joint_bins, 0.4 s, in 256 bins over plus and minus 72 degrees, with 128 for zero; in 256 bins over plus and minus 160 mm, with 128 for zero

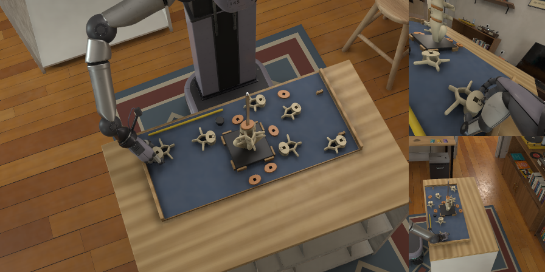R joints 43 85 97 76 -20 -41 -63, 394 -402 810, -11 43 -89, 97 24 0, 31, tips 13 9 93, 13 69 92, 5 36 62, -9 34 55. Torso joints 808. Base. Camera 1181 -386 2475, -43 8 -90, 33 94 -7

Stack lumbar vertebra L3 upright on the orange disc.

128 129 128 129 128 128 128 35 130 143 124 131 114 121 128 128 125 128 128 127 128 128 128 128
